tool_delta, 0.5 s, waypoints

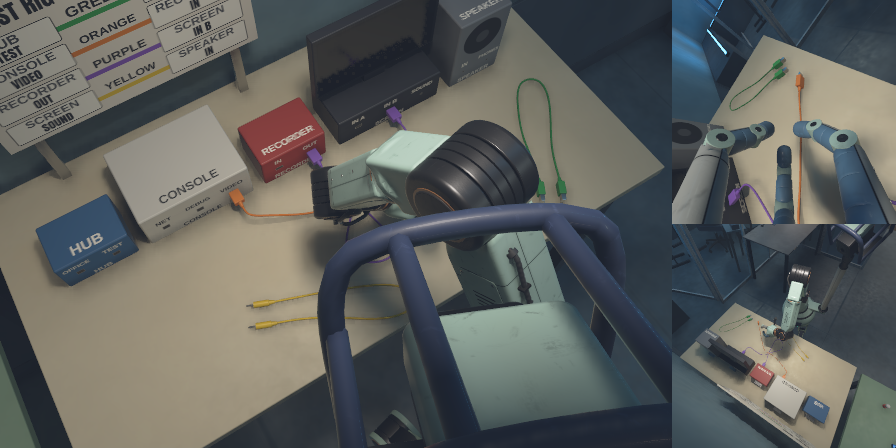R 164 1005 536, 74 60 32, -45 79 -42, 26, tips 0 -21 146, 18 10 147, -18 11 147. Base. Camera 1113, -2 90 43, 100 2 0

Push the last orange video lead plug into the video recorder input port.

R523490574491540557501t500500500i500500500m500500500 B500500500
